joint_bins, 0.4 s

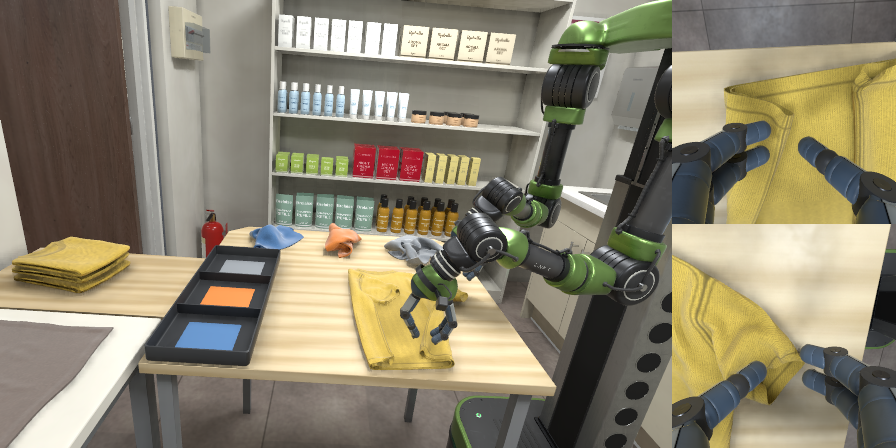R joints -43 -9 121 -23 -80 -146, 378 -1 64, 0 0 -100, -99 -11 0, 28, tips 0 -23 145, 12 22 147, -12 22 146. L joints 8 2 107 11 -72 163, 535 266 52, 0 0 -100, 99 -15 0, 22, tips 0 20 145, 12 -19 146, -12 -19 146. Torso joints 646. Base. Camera 776 966 534, -5 -94 -34, -100 2 8

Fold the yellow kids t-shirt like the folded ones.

126 127 117 125 137 136 56 128 128 128 128 128 128 128 128 128 126 127 123 125 136 132 45 128 128 128 128 128 128 128 128 128 128 128 128 128
